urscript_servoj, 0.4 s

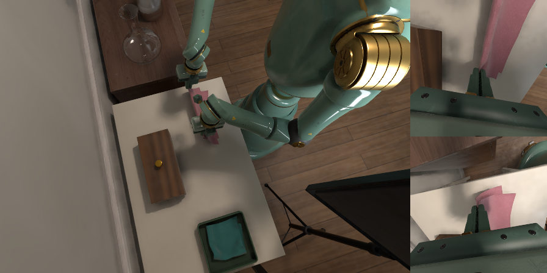R joints 75 -3 -117 71 -129 65 -40, 436 52 904, 19 6 -98, -93 -32 -20, 3. L joints 0 10 -7 111 48 -124 -19, 364 255 905, 16 5 -99, -94 -30 -16, 3. Torso joints 477. Base. Camera 351 517 1738, 1 -28 -96, -100 -4 0
servoj([1.3090, -0.0458, -2.0395, 1.2408, -2.2557, 1.1376, -0.6941]) # right
rq_move(249) # right
servoj([0.0047, 0.1710, -0.1232, 1.9410, 0.8440, -2.1580, -0.3403]) # left
rq_move(249) # left
set_torso([0.477])
set_base([0.000, 0.000, 0.0000])

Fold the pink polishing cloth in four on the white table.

servoj([1.2233, -0.1117, -2.0415, 1.0331, -2.2475, 1.0572, -0.7637]) # right
servoj([0.0968, 0.1953, -0.1415, 1.7446, 0.8355, -2.0537, -0.4004]) # left
rq_move(246) # left
set_base([0.000, 0.000, 0.0001])
